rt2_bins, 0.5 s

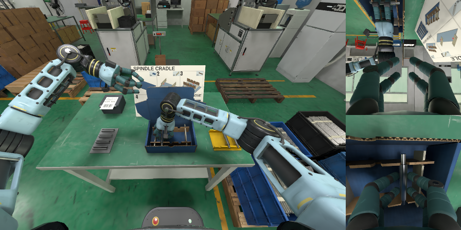R 465 53 41, -1 21 -98, -1 98 21, 14, tips 19 -15 131, 19 15 131, -19 15 131, -19 -15 131. L 540 142 290, 1 -88 -47, 100 1 -1, 19, tips 19 20 131, 19 -16 131, -19 -15 131, -19 19 131. Base. Head 0 47. Camera 134 1 551, 68 0 -73, 0 -100 0

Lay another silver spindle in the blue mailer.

0 128 128 134 128 128 128 207 128 126 128 128 130 128 128 130 128 128 126 128 128 128 128 128 128 128 212 128 128 128 128 128 128 128 128 128 128 128 128 128 128 128 128 128
